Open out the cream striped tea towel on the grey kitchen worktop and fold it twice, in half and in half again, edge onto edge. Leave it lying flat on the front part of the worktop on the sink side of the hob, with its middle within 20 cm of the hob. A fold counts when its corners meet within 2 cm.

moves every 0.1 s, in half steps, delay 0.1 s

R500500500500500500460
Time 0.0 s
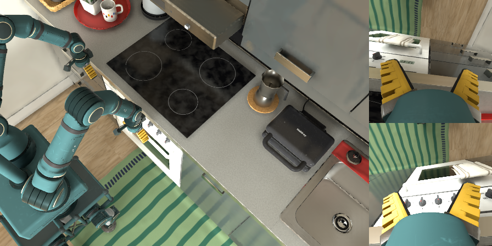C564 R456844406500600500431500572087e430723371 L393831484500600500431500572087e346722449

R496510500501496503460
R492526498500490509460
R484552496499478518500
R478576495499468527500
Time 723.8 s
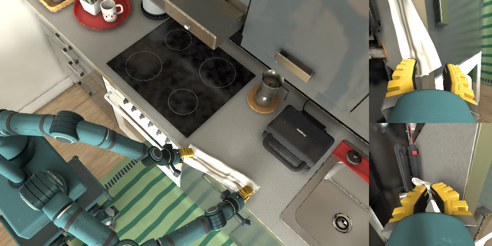C564 R572824329574536557480592467001e459795269 L511837372570567524437574478051e408756369

L497488496501500498500
L490482493503500495500
L482480491504500488500
L479486489506500485500
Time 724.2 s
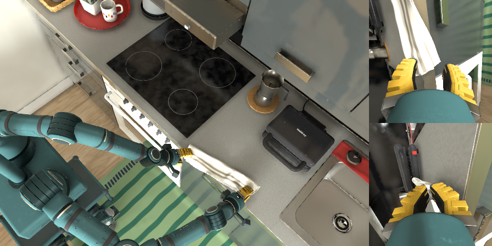C564 R572824329574536557480592467001e459795269 L510834371572565525439576479050e407754367

L474490488507498483500e464506399
L473494490507498483500e466510416
L473496490506498480468e475504446
L473496488506496476500
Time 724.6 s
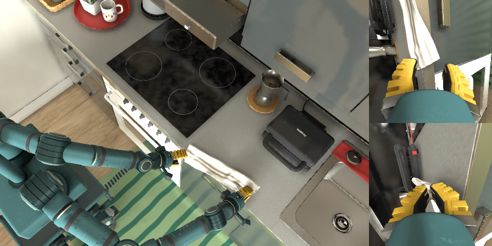C564 R572824329574536557480592467001e459795269 L505832369579555528448584483050e400754349

L476496485508498472500
L485496485510498473500
L493498487510498473500
L497498489510498473500
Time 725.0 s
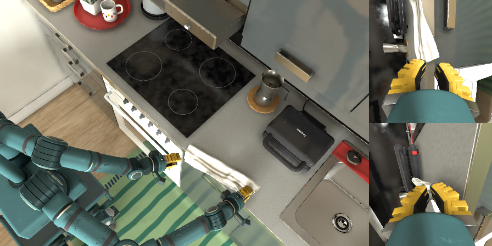C564 R572824329574536557480592467001e459795269 L501832366587538532464592487020e398753345

L495500493509500475500e504522493
L497498494506500480500e507514504
L497500496505498487500
hold
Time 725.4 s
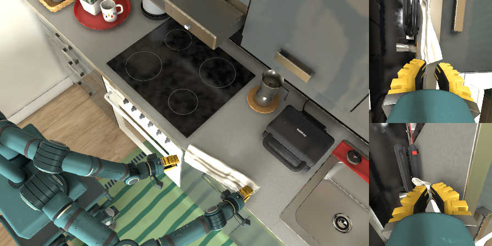C564 R572824329574536557480592467001e459795269 L500831364591523534479597492020e399757343

hold
hold
hold
hold
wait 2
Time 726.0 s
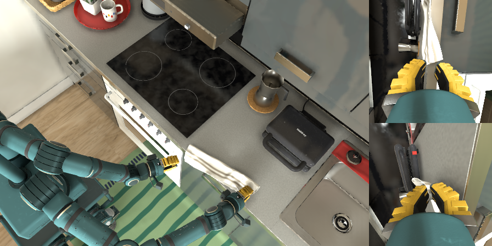C564 R572824329574536557480592467001e459795269 L500831364591521535481598493020e399759343

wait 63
L507502504500500500511
L512506507
L520510509501498498500
L523512508
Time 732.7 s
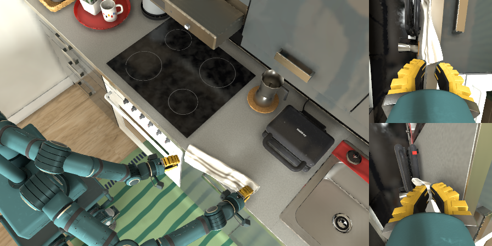C564 R572824329574536557480592467001e459795269 L501832365591521535481598493020e400759344

L525512509501498498500
L524508511
L522506510
L522500510
